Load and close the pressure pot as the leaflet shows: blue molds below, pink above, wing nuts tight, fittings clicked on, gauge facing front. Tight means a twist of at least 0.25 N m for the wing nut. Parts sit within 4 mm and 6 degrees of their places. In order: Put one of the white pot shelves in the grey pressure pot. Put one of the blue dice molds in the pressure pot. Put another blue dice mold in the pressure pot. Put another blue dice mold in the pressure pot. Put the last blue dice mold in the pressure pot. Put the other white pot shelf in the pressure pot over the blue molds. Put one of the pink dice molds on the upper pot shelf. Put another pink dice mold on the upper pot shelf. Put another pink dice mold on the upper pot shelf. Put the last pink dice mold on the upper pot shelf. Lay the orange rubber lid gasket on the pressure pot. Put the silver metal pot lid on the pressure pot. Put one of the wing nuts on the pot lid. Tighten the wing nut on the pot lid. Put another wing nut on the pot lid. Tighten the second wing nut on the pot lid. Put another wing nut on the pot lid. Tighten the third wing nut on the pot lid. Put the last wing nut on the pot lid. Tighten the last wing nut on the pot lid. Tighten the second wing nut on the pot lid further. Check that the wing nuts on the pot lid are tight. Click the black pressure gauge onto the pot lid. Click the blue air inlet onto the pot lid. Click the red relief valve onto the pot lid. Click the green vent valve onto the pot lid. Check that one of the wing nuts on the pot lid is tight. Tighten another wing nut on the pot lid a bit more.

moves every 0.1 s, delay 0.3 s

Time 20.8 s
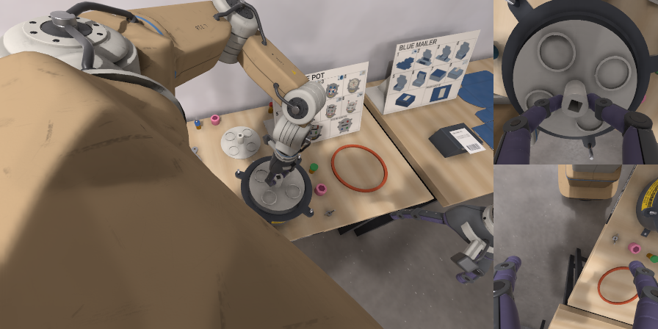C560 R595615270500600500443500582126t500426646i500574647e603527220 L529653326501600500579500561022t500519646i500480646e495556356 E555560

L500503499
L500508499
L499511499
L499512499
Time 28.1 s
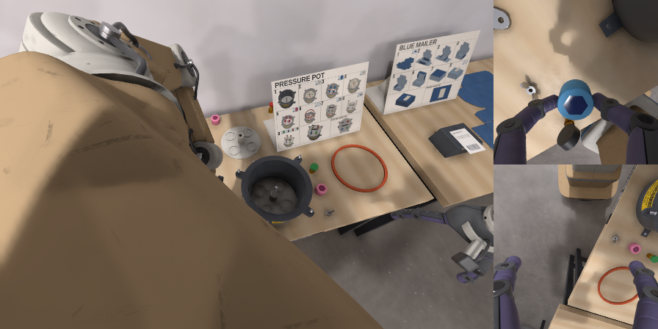C560 R596615270500600500443500582126t500426646i500574647e604527221 L477669302501600498595499467036t500526646i500474646e462574355 E555560

L537482512502504501500e548482501
L543491513502505502500e536481501
L544495512501505501500e525483500
L545498511500505501500
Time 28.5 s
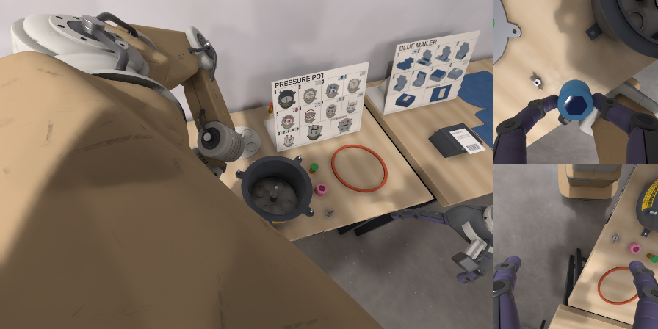C560 R596615270500600500443500582126t500426646i500574647e604526221 L485653304501600498593498463036t500526646i500474646e480568357 E555560

L546498511500505500500
L546499511500505500500
L544503510500505500500
L533513506501504499500
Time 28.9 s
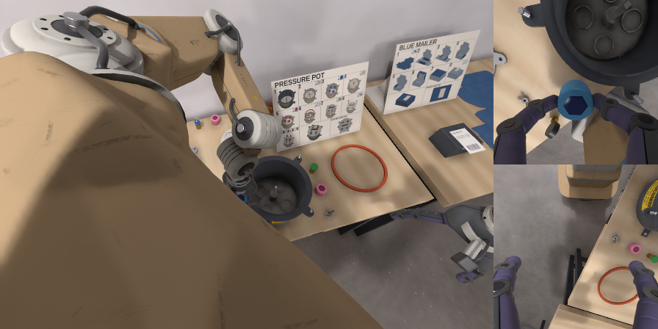C560 R596615270500600500443500582126t500426646i500574647e604526221 L504652310499600499590500456036t500526646i500474646e490562356 E555560

L519522502501502499500
L506527500
L500528499
L498528499
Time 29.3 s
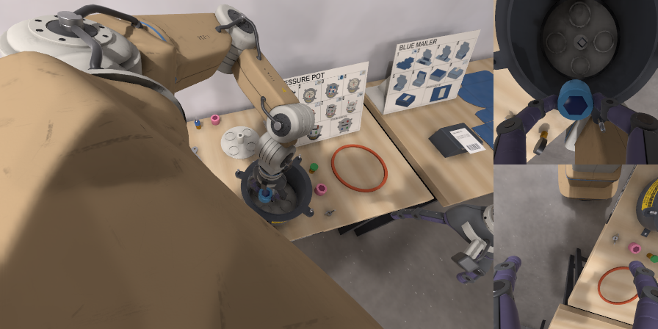C560 R596615270500600500443500582126t500426646i500574647e603526221 L519655314499600499587500451036t500526646i500474646e495562354 E555560

L499528499
L500528498
L499527498
L499527498
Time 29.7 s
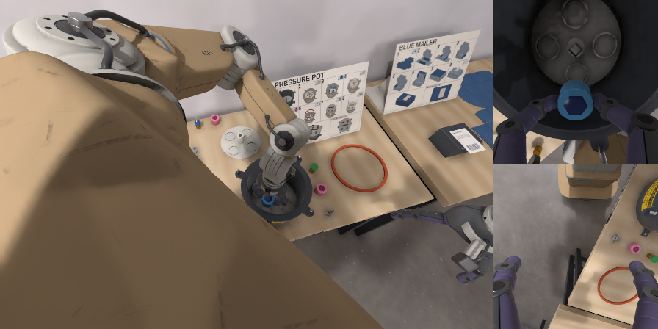C560 R595615270500600500443500582126t500426646i500574647e604526221 L521668314499600499587501451036t500526646i500474646e495569350 E555560

L500524499
L500519499
L499512499
L499506498t500483494
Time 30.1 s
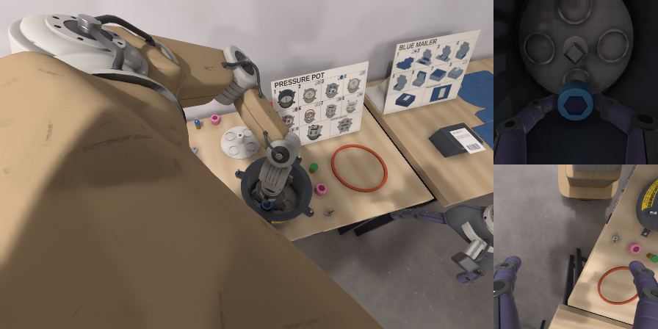C560 R596615270500600500443500582126t500426646i500574647e603526221 L522682314499600499587500451036t500526646i500474646e494577345 E555560

hold
hold
hold
L500500499
